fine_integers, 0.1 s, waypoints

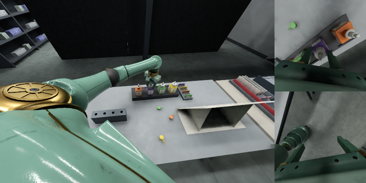R 200 -583 439, 0 0 -100, 0 -100 0, 110. L 562 288 124, -1 2 -100, 7 100 2, 50. Base. Head 39 49. Camera 106 50 636, 51 42 -75, 63 -77 0
19972,-58348,43894,31405,-1,-47,11000,56218,28828,12360,-1149,-31281,-301,5045,0,0,0,6862,8507

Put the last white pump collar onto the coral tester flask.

19933,-58290,43926,31400,1,-7,11000,56225,28863,15246,-1006,-31383,-298,5045,65,-5,-6,6679,8463
